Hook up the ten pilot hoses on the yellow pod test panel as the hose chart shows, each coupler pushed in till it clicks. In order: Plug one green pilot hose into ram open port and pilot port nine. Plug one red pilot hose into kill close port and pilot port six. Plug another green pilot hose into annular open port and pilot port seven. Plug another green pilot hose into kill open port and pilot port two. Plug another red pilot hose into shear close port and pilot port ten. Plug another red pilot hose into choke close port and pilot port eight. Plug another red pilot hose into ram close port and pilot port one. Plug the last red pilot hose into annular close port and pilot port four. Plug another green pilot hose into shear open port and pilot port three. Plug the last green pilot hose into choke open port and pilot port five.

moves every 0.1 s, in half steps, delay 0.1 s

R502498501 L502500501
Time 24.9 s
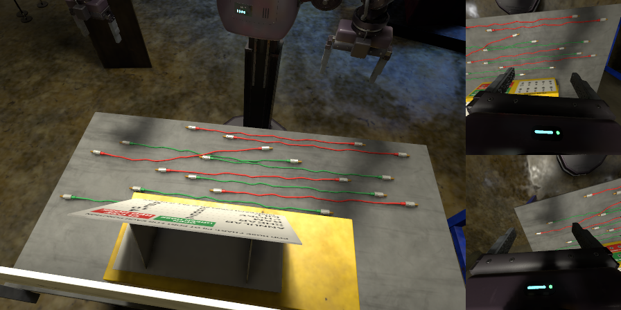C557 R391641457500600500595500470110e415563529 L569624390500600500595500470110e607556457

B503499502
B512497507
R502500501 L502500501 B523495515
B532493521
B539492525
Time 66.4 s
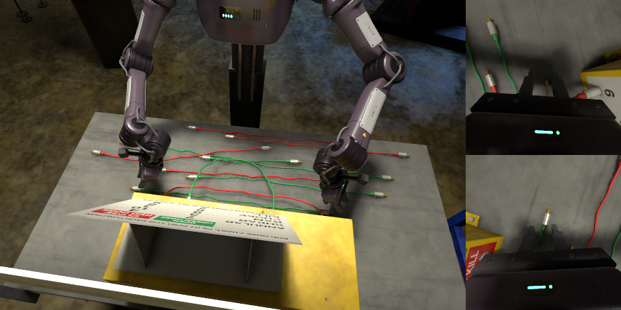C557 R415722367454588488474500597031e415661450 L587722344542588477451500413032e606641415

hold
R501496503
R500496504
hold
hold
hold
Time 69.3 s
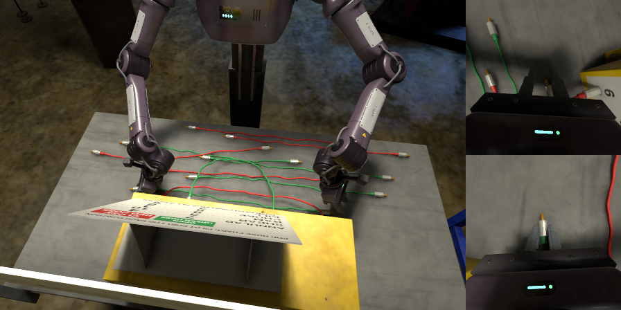C557 R411734366444583497495500600016e415657443 L586722343542588477451500413032e606641415

R549486498
R554490497
R553492496
R541496495
R528498497
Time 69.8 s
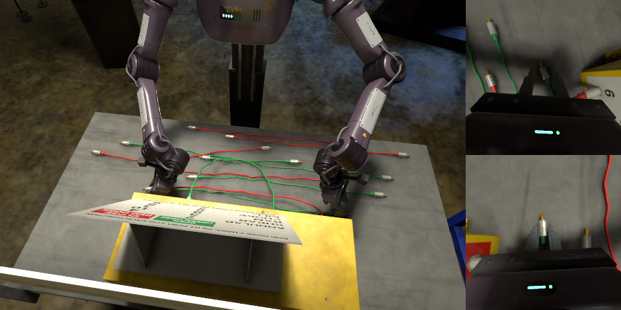C557 R424732365443582497495500600016e423660440 L587722344542588477451500413032e606641415

R514498500
hold
hold
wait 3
R500500504
hold
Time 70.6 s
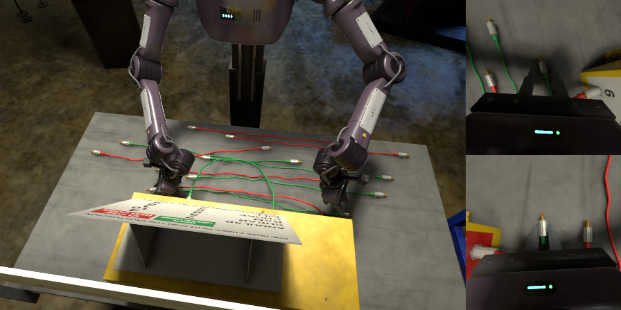C557 R426732364444582497495500600016e424660440 L587722344542588477451500413032e606641415

hold
hold
L505514496497490493504
L509530489493484488500
L511538490493486488500
L513540494495490490500
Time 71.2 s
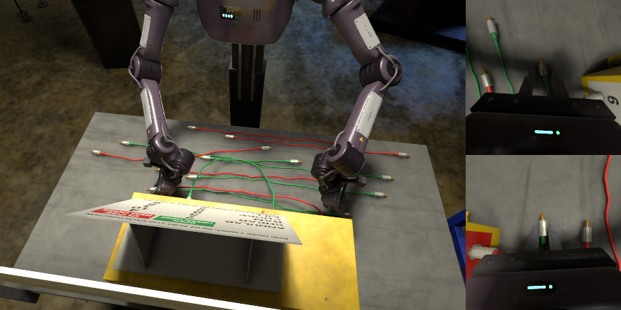C557 R426732365443582497495500600016e424660440 L588725342547585477457500410032e603643414

L511538498
L509534501
L505524503
L502514504
L501506503
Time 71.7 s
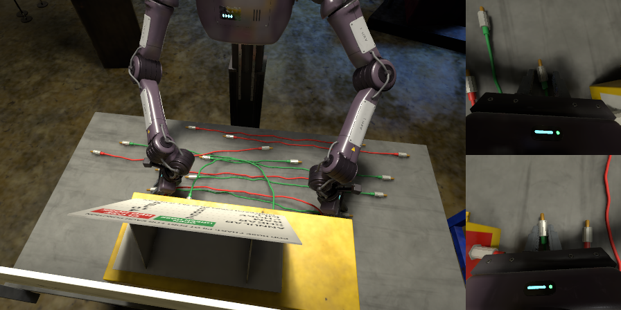C557 R426732365443582497495500600016e424660440 L591736341552582478461500408036e600645413

hold
hold
L501504503499500502465
hold
hold
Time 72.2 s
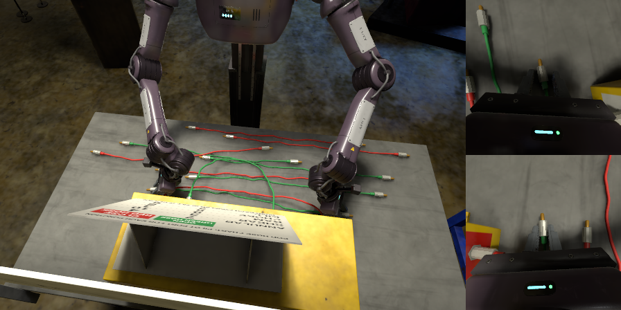C557 R426732365444583497495500600016e424660440 L591736341552582478461500408036e600645413

hold
hold
hold
hold
hold
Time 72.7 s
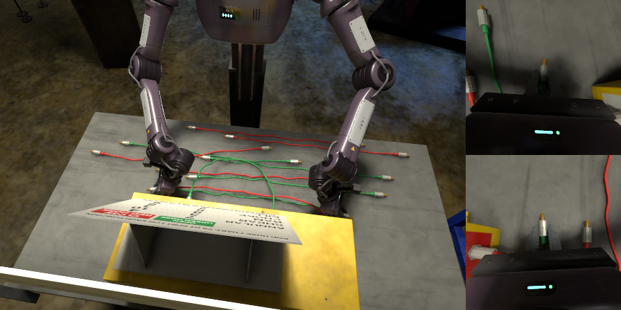C557 R426732365444583497495500600016e424660440 L591736341552582478461500408017e600645413

hold
hold
R505482515500498500500 L502482515500502500500
R511462531500494500500 L506458532500504500500
R516448548500490500500 L510436551500508500500
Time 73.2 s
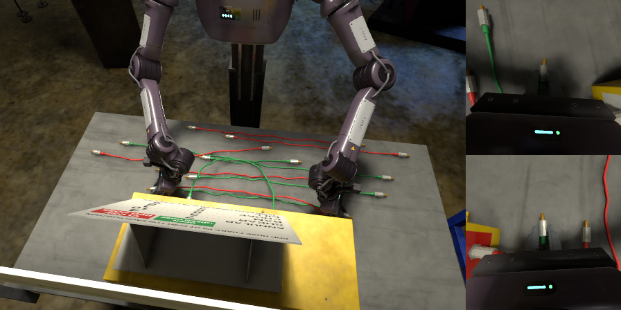C557 R427730366444583497494500600016e424663445 L591733343552582477460500408016e604644415

R522444566500486500500 L512428567500512500500e552476533
R528458579500482500500 L515442581500516500500
R534476588502478501500 L518464590501518498500
R537488590501476503500 L520482596501520498500
R540492590502474501500e473498575 L520488596500520500500
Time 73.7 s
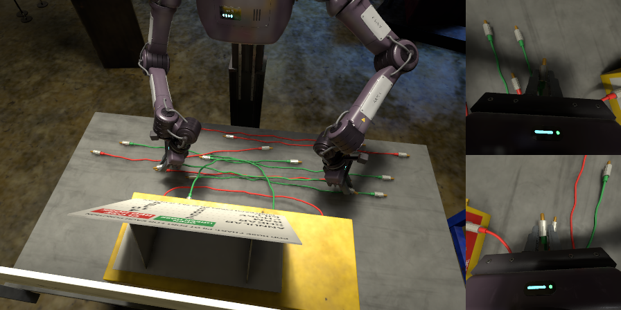C557 R435719386445583487477500597016e426670468 L595720363548582470447499415016e621634429

R545494586502470501500e466490564 L519490593502524501500
R549496579500468500500e464486546 L516490583502528501500
R550492551501466498500e465484518 L508492558500530500500
R552486519501464498500e480490494 L499492528500532500500
R554478487501464498500e504502479 L482490498500534500500
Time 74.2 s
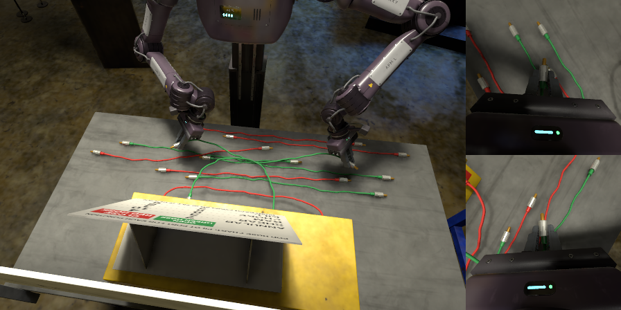C557 R446717404450582473452500588016e417667478 L599718383540582460430500429016e632616440

R556468465500466500500 L464490475500534500500
R558460449500466500500 L448492462500534500500
R559456441500464500500e528510456 L438492456499536502500
R559458433500464500500e523506446 L432492450499536502500
R555460428498466499500e527502439 L428492445500536500500
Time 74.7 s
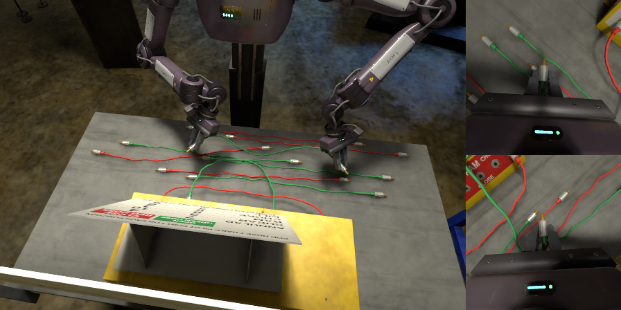C557 R464707392463583457423499564016e424670467 L587716375523583449409500458016e633615440

R554468423499466497500 L430494439498536499500
R554476418499466497500 L432496435497534501500
R557488418500464500500e498468406 L435498435500534500500
R559494419500466500500e486452396 L435500435500534500500
R556498417499468497500e483438392 L437506431500532500500
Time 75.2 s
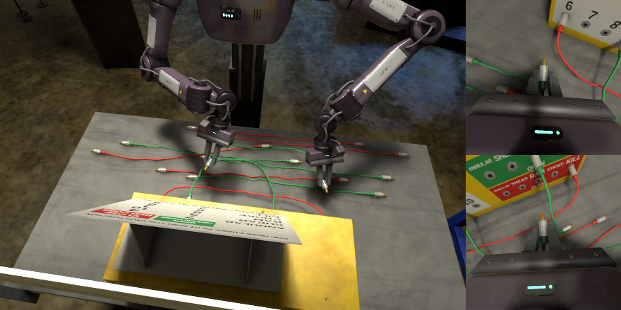C557 R480701369479583448407499536016e427664444 L569715357506583444400500491016e627625432

R549498415499470497500 L441510429500530500500
R532502413499476497500 L453514425499524502500
R515506417499482497500 L466520426499518502500
R503510443 L481524448
R498510473498498499500 L492522476
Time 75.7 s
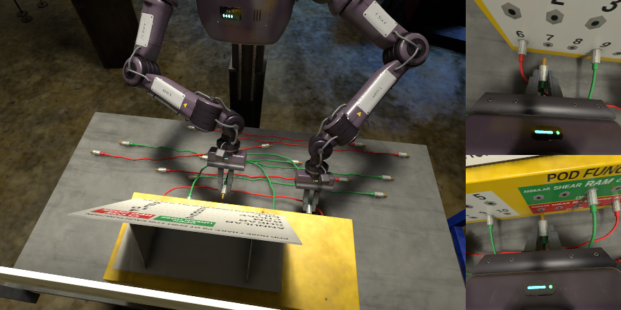C557 R490703345492583445401500514016e426648424 L556721336492583444401500513016e617634421

R496506495 L499510494
R496500502
hold
hold
hold
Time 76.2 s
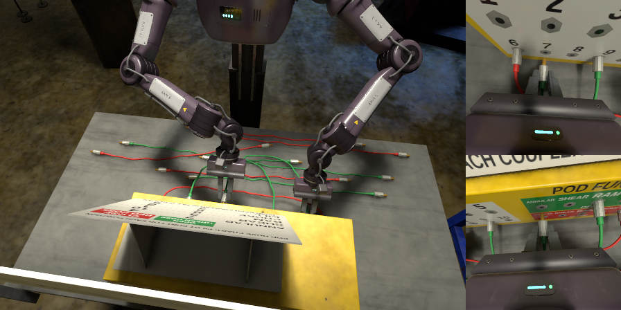C557 R490704343492582444401500514016e425647423 L556723334492582444401500513016e616635421

hold
hold
L498496503
hold
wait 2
R496498491 L496498491500502500500
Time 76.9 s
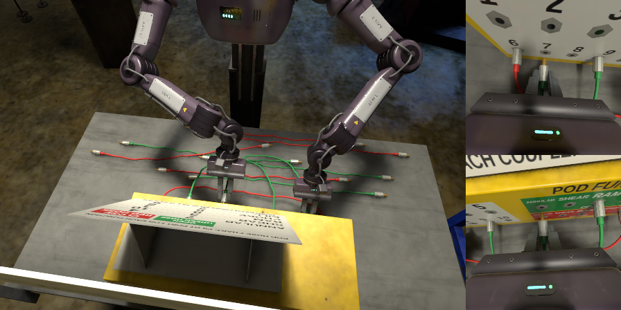C557 R490704343492583444401500514016e426647423 L556723334492582444401500513016e616635421

R494498480 L494498480
R493498477500498500500 L493498477
R495498478 L493500477
R493496477 L495496475
R493496470 L494494468
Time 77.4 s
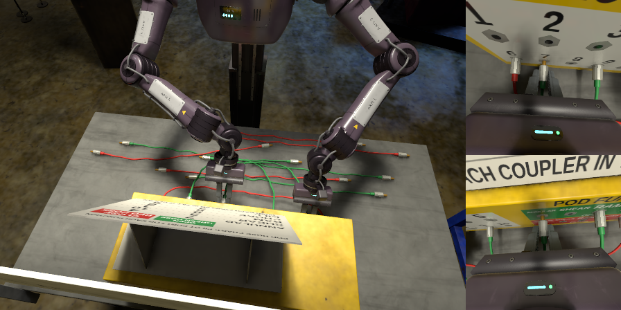C557 R489704338493583444401500513016e427645421 L555723329492583444401500514016e613636418

R494492468496502500500 L494492468496500500500
R495492463 L493492462
R494492468 L493490462
L495490475
R498496489496500500500 L497494486
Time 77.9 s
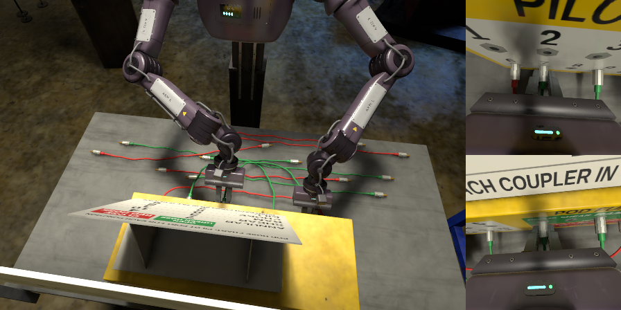C557 R489704336492583445401499513016e429644419 L554723327493583445401501515016e610637416

R499498502 L498496496496498502500
R498500503 L498498499
R498500503498500499500
hold
hold
L499498502500500500500 B500500500
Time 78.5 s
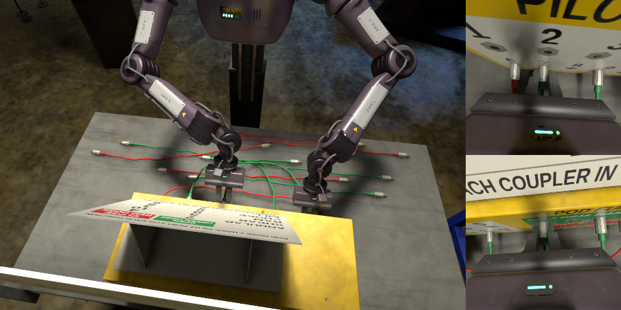C557 R489704336492582444401500514016e428644420 L554723327492583445401500514016e611637417

hold
hold
R497498501
L499498502
hold
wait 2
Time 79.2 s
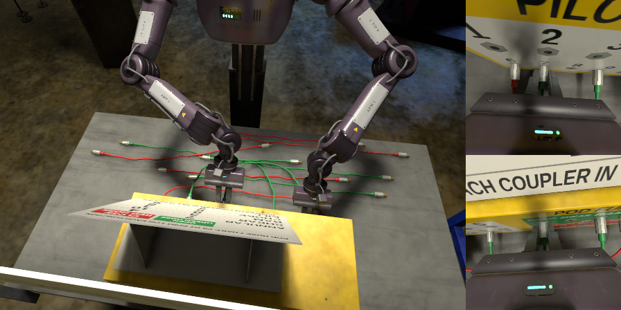C557 R489704336492583444401500514016e427644420 L554723327492583445401500515016e612636417

R497498501500500500511 L498498503500500500511
hold
hold
hold
R500494507 L500492504
R502476520 L501472513497498501500
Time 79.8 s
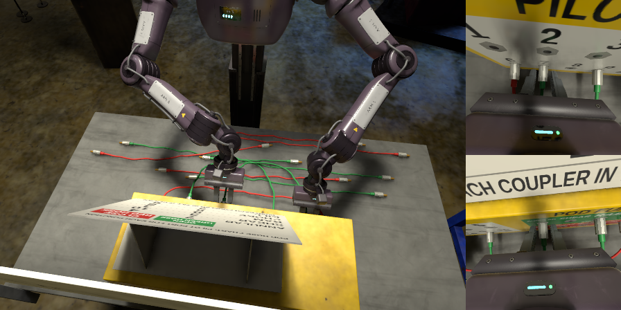C557 R488704335492583444401500514027e428644420 L554723327492583445401500515027e612636417

R500460533500502500500 L505458525497494501500
R490462546500514500500 L514466537498484499500
R477474554500524500504 L526480545500472500504
R467482559500528500500e528558549 L536490547500466500500
R458490559500530500500e536572570 L543496549502466501500
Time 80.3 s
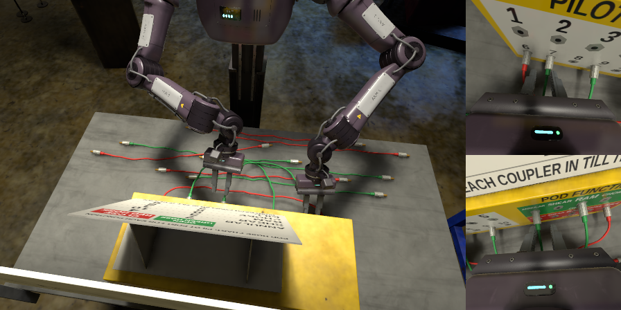C557 R486696346486583445403500525027e428650425 L559716336500582443400500499027e617633421

R450500556502530501500e531568577 L545498545502466501500
R444504554503530499500e521550571 L548500540503464499500
R442508551503530499500e510532559 L548504536503464499500
R440514545503530499500e501524550 L551506532503464499500
R437518543503530499500 L552506531503466499500
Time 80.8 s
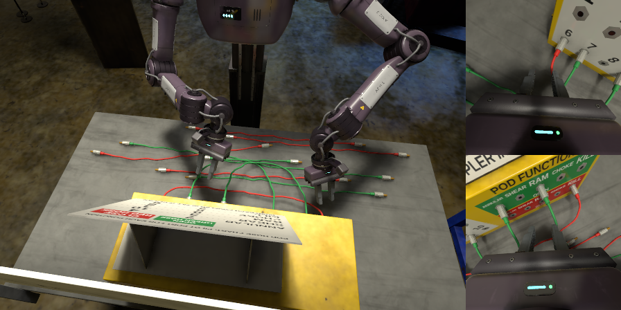C557 R472696360473584453414501551031e435666444 L573716347518584448406499466031e621632427

R435518542503530499500 L554506530503466499500
R434518541502530501500 L555506528502464501500
R432520540503530499500 L557506527502464501500
R431522537501530498500 L558506525503466502500
R428524535501530498500 L559504523503466502500
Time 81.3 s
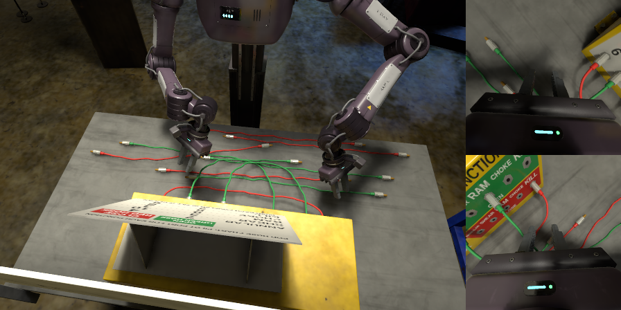C557 R452703372461585465434500575031e431671460 L590719354534585460425499434031e623633431

R426528534502528497500 L560504522502464501500
R426536534502528497500 L560506522502464501500
R426540531501530498500 L561504520503466502500
R424542530501530498500 L562504518503466502500
R422546529502528497500 L562506518502466501500
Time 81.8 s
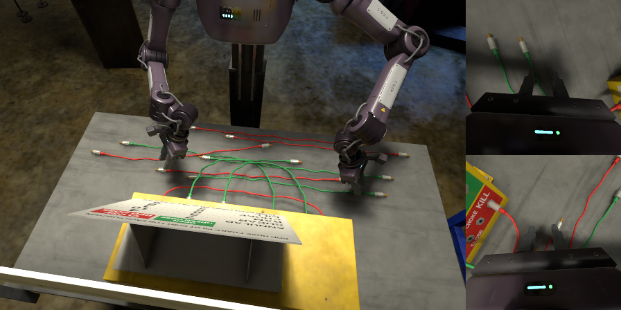C557 R434712379455586477455500589031e424670467 L605720359542587474448500415031e623633432

R424546525502526497500 L559504516501466503500
R439536521501522498500 L547502511501472503500
R457524515501516498500 L531502508502482501500
R477512509 L516500505500492500500
R492502505500502500500
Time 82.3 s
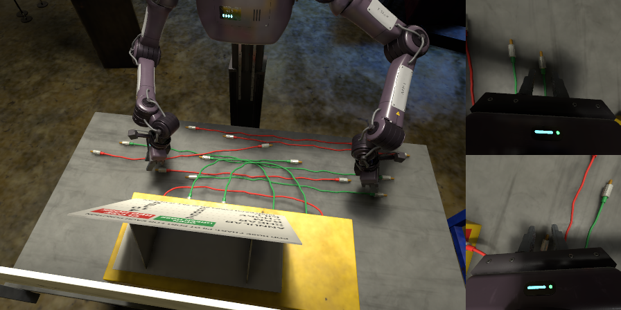C557 R418722384454588488473499596031e417667471 L618722362546588486470500405031e623633432

L499496502500500500500
hold
hold
L511518498496496491500
L523538493495492482500
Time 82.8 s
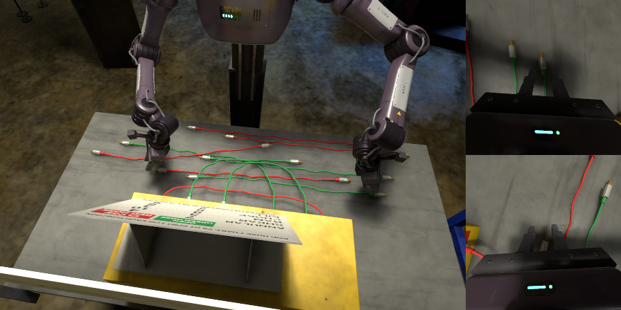C557 R418722384454588488474499596031e417667471 L619722361547587486471500404031e624633432

L525542495497494486500
L519536496498496492500
L513534499
L508532503
L505524503
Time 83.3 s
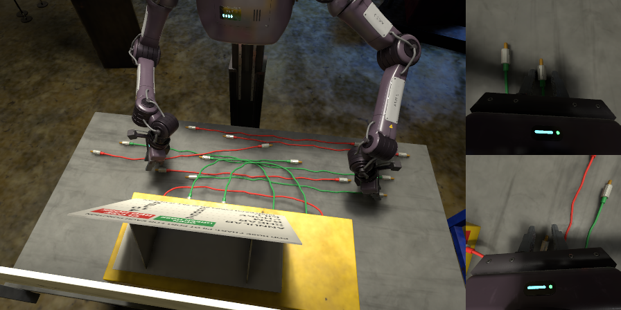C557 R418722384454588488474499596031e417667471 L625733360555582486475501403031e620638430

L501514503
L499504502
L499504502
hold
L499504502499500502469
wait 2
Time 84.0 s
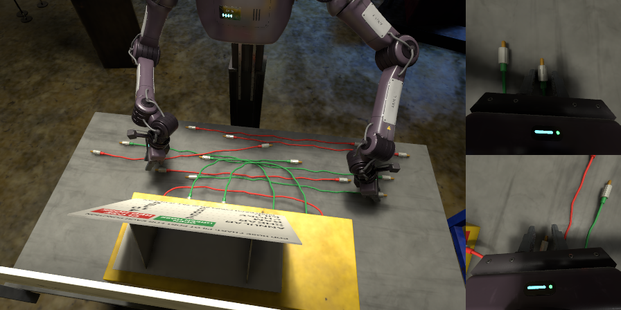C557 R418722385454588488474499596031e417667471 L625736360555582486475500403032e619639430

hold
hold
hold
hold
hold
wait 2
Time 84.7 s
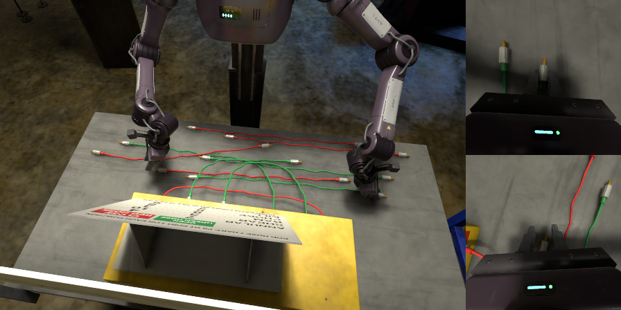C557 R418722385454588488474500596031e417667471 L625736360555582486475500403017e619639430

hold
hold
L486492503
L471482505
L452480508
L434488510
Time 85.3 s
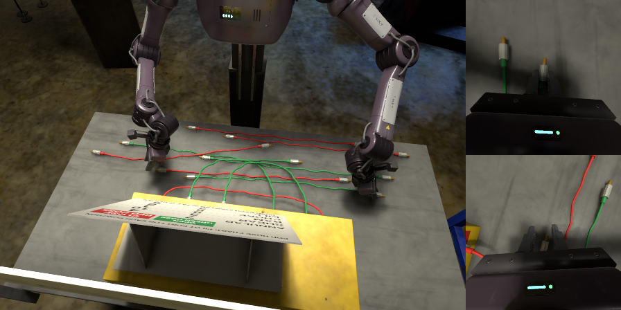C557 R418722384454588488474499596031e417667471 L622734360554583486475500403017e619639430

L427492510501500498500
L425494509
L425496509
L427498510
L427498510
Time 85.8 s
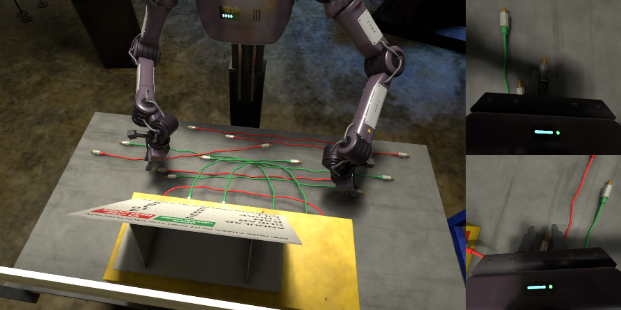C557 R418722384454588488474499596031e417667471 L603733362555582486475500403017e611647428

L427498510500500500500e445546501
L427498510e436554514
L430498512e432556521
L444498509e444544521
L462498507e461526516
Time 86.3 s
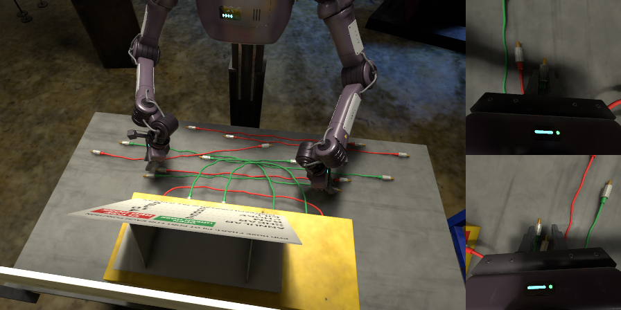C557 R418722384454588488474499596031e417667471 L583732365554583486475500403017e596660431

L481498504e482512505
L493498503e496502500
hold
hold
hold
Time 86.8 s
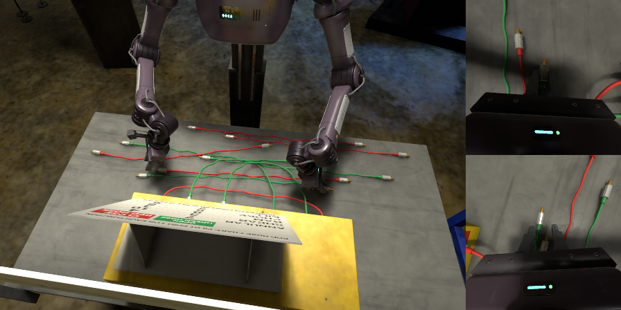C557 R418722384454588488474499596031e417667471 L578732365555582486475500403017e591664434

hold
hold
L501498503
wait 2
R490516489497506508500
R480534480495512516500
R473540483496512514500
R479540492497506508500
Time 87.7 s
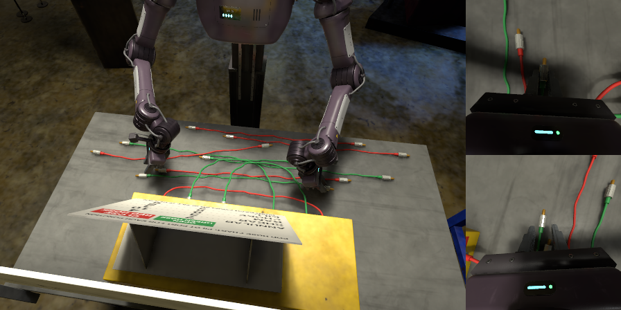C557 R415727381447584489479500598031e410662464 L578732366555583486475500403017e591664434

R485538498
R489534502
R493524503
R498514503
R499506502
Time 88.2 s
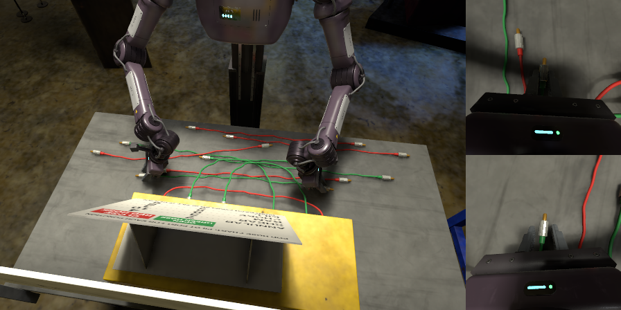C557 R412736381444582489481500598031e407659460 L578732366555582486475500403017e591664434

hold
hold
R499504502500500500469
hold
hold
hold
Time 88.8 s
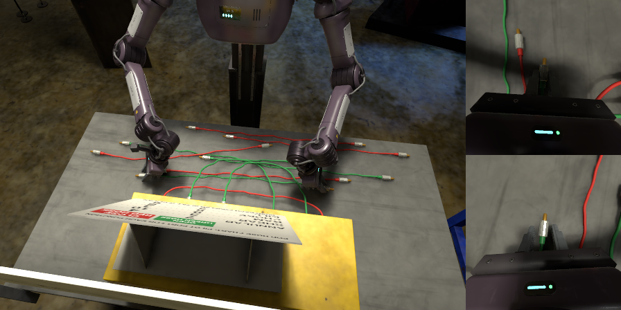C557 R412736381444582489481500598031e407659459 L578732366555583486475500403017e591664433

hold
hold
hold
hold
hold
hold
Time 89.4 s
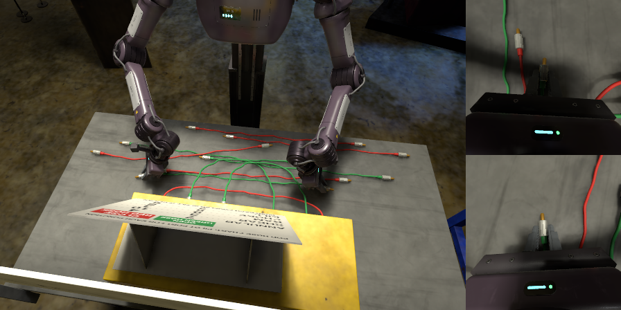C557 R412736381444582489481500598016e407659459 L578732366555583486475500403017e591664433

hold
Le505500508
Le509502515
hold
R501498506 L501492503500502500500e510500514
R506474513501496498500 L500478504500508500500e508504524
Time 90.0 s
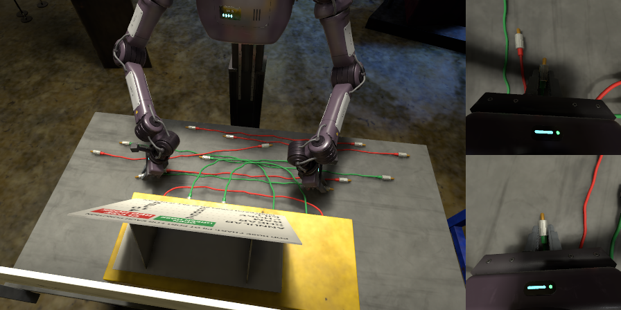C557 R412736380444582489481500598016e407659459 L578732366555583486475500403017e592665436

R510452521501490498500 L498468511500516500500
R517454530500484500500 L496468517498526499500
R523468534499480502500 L496478517498534499500
R527482532499478502500 L494488513500536500500e565458494
R528492527500478500500 L494494510502536501500e570446480
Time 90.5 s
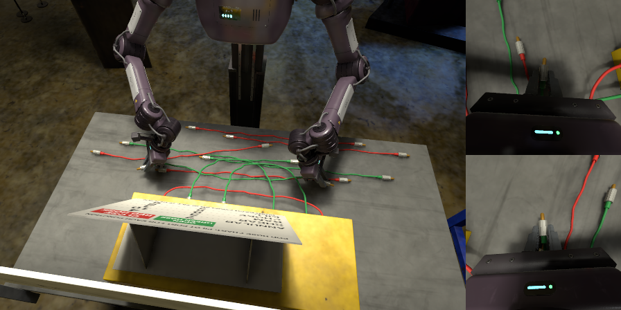C557 R415727386446582483470500595016e405659468 L577726368551582475457500410017e599663442

R527494522501478498500 L492498512502536501500e570434464
R527494517501478498500 L494496510500536500500e565424461
R525490509500476500500 L490492508500536500500e557424467
R524480503500472500500 L488482504501536503500e547428475
R523464498500470500500 L486466500501536503500
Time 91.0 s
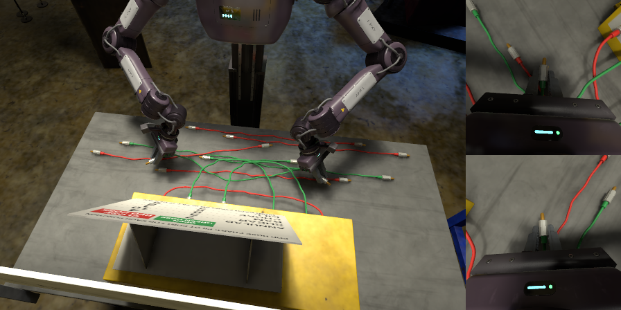C557 R423725391451583472450500586016e397652469 L575725370540582459429500430017e617644434

R524452492500468500500 L483452496500538500500
R523440486500466500500 L479440492500538500500
R521434482500464500500 L477434488500536500500
R521436478500464500500 L476436485500534500500
R519444474500464500500 L477442480500534500500
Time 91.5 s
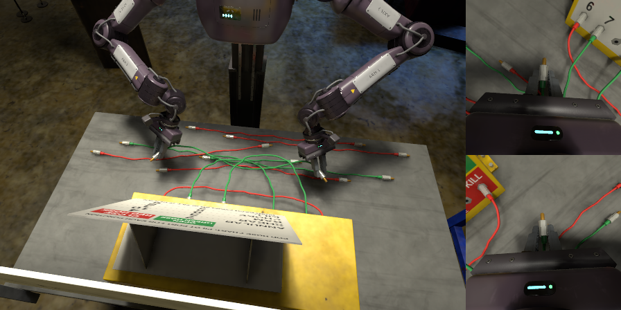C557 R429711388463583458425500566016e392647469 L570712369523583448409500459017e626629432

R518456471500464500500 L477454476500534500500
R519470467500464500500 L477470473500534500500
R521486464500464500500 L474486469500534500500
R520496454499464497500 L475494458500534500500
R516498427499468497500 L471498434499532502500
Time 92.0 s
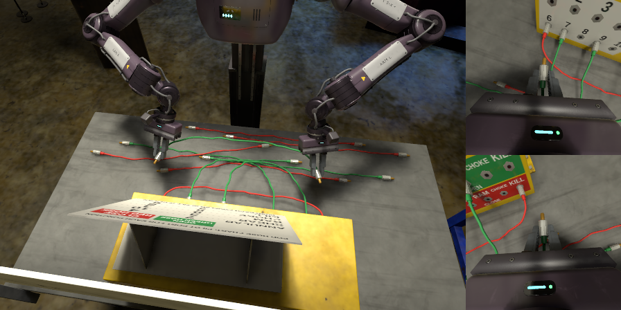C557 R436701378481583447406499534016e387639465 L562701360504583444400501494017e628622432

R506498404498472499500 L471498412499528502500
R500502396500478500500 L475502401500520500500
R495506407500486500500 L482506410500512500500
R497512438 L489512443
R497514472 L496512473497502501500
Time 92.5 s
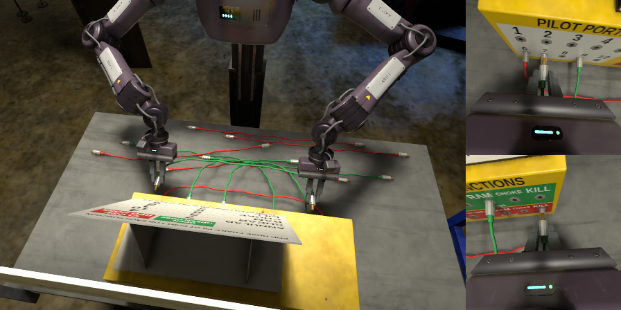C557 R436702354492583445401500514016e392641453 L556703338493583445401500513017e621628424

R496506495
hold
hold
L500500500
hold
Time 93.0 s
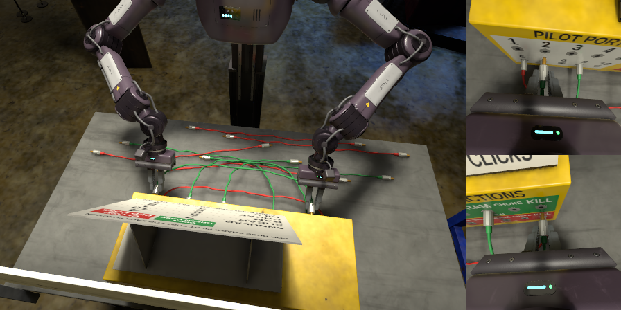C557 R436704351492583444401500514016e393642451 L556704335492582444401500514017e620630422

hold
R501498503 L499498502
hold
hold
hold
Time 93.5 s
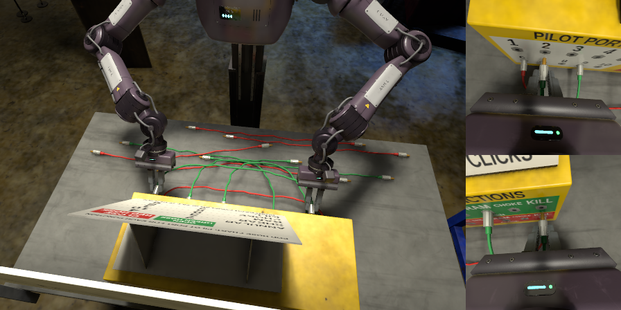C557 R436704350492583444401500514016e393642451 L555704334492582444401500514017e620630422

R499498490 L499498490
R497498479 L497498479
R496498476 L496498476
R496498476498498499500 L496498476
R496496476 L496496476
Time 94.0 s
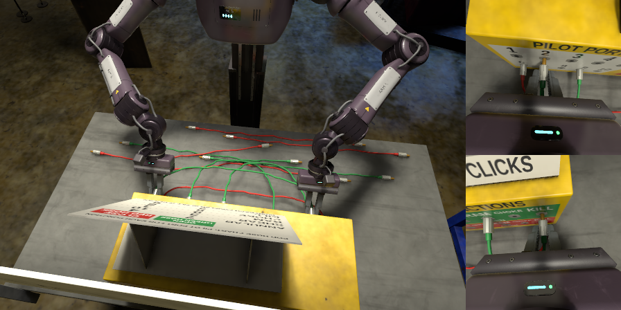C557 R436704347492583445401500514016e395642449 L555704330492582444401500514017e618631420

R494494468497500501500 L496496469
R495492466 L497494467497500501500
R495492463493502500500 L495492463
R495492466 L495492463
R496492473 L497492475
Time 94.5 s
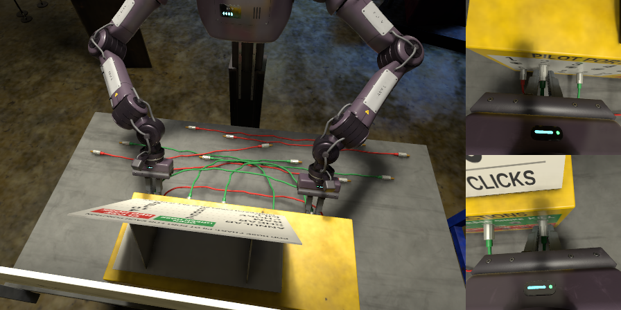C557 R435704344492583445401499513016e397643445 L555704327492584446401501515017e614632416

R498494485494502498500 L498494485
R498498496496502500500 L499498497
R499498497 L501498498496498502500
L499498497
R498498496
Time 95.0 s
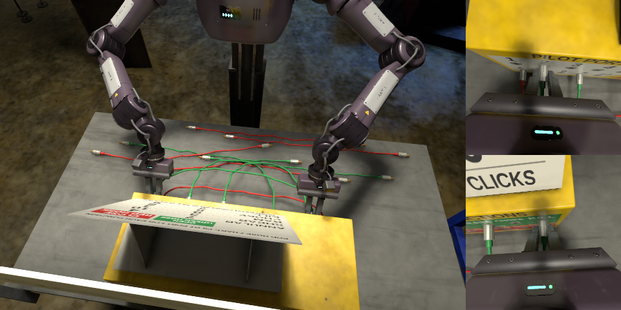C557 R435704344492583445401499513016e396642446 L555704327492583445401500514017e615632417

hold
R500500500500500500500 L500500500500500500500
hold
hold
hold
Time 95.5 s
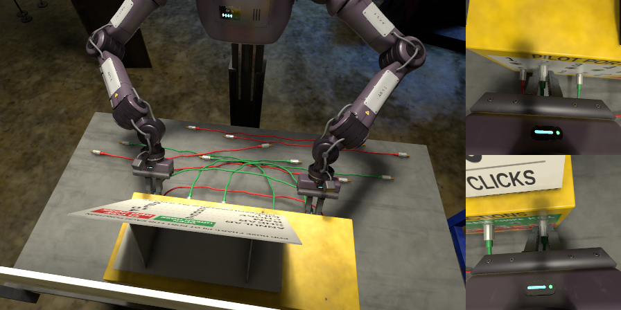C557 R435704344492583445401499513016e396642446 L555704327492583445401500514017e615632418

R501498503 L501498503
hold
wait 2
R501498503500500500511 L501498503500500500511
hold
hold
